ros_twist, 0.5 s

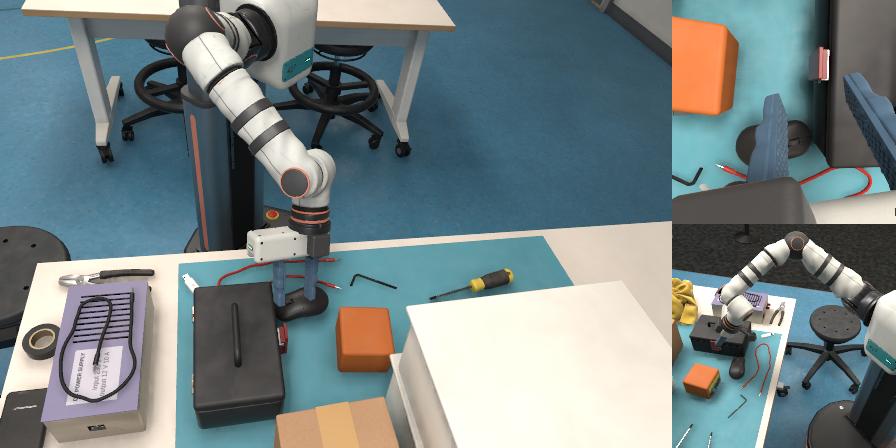R 473 -429 895, 31 -38 -87, -49 -85 19, 45. Camera 725 -859 1585, -32 62 -72, 82 56 12

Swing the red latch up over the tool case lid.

twist: {linear: {x: -0.067, y: 0.060, z: 0.082}, angular: {x: 0.01, y: 0.00, z: 0.00}}
gripper: {position: 0.095}
